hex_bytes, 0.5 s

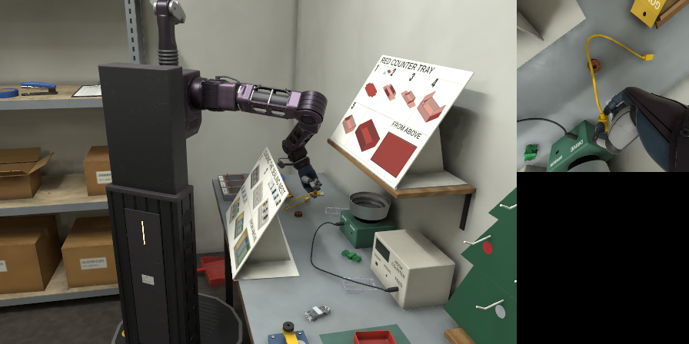R 216 602 1367, 47 44 -77, 16 81 56, 2, tips 15 29 91, 15 50 91, 6 38 52, -8 36 47, -18 35 43. Base. Camera 705, 0 35 94, 100 -1 0

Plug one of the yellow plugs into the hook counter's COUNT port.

92557FD5B98660B560FFF8008008008017F47F480080080E800800800800800800800800800
